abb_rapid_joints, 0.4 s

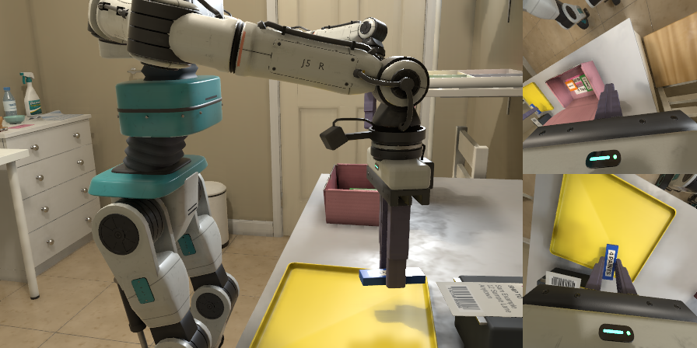R joints 77 53 -91 63 88 -76 -2, 541 -441 59, 1 0 -100, -23 97 -1, 25. L joints 73 51 -71 89 96 -84 20, 503 219 160, -1 -34 -94, 28 90 -33, 0. Torso joints 391. Base. Camera 508 -1043 361, -23 94 -26, 97 23 -4
T_ROB_R: MoveAbsJ [77.2,52.5,-91.3,63.1,87.8,-75.9,-2.2], vmax, fine, tool0;
T_ROB_R: g_MoveTo 24.8;
T_ROB_L: MoveAbsJ [72.9,50.9,-71.2,89.5,95.7,-83.6,19.8], vmax, fine, tool0;
T_ROB_L: g_MoveTo 0.0;
Set_torso [390.9];
Set_base [0.0,0.0,0.0];

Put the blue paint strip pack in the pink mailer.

T_ROB_R: MoveAbsJ [79.9,53.0,-90.8,86.2,84.5,-80.9,24.9], vmax, fine, tool0;
T_ROB_R: g_MoveTo 16.1;
T_ROB_L: MoveAbsJ [72.8,50.9,-71.2,89.5,95.7,-83.5,19.8], vmax, fine, tool0;
T_ROB_L: g_MoveTo 0.2;
Set_torso [391.8];
Set_base [0.0,0.1,0.0];
